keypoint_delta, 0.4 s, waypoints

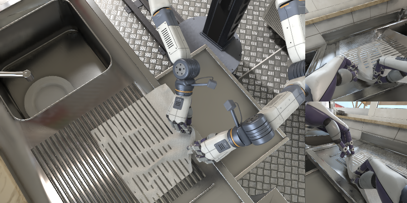R 147 1145 303, 31 85 -42, -54 -21 -81, 0, tips 16 42 125, 22 50 126, 5 48 126, -13 47 122, -28 49 109. L 179 1088 246, -26 92 30, 77 1 64, 0, tips 17 -62 119, 20 -87 129, 4 -46 124, -13 -73 122, -28 -74 110. Camera 2056, 2 94 34, 100 -2 0

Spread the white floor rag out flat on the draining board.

R500500500500500500500500500t505542476i496475487m500488492r500501500l500500500 L516490508557497557435496458t498562505i501493497m499453502r500479499l500481498
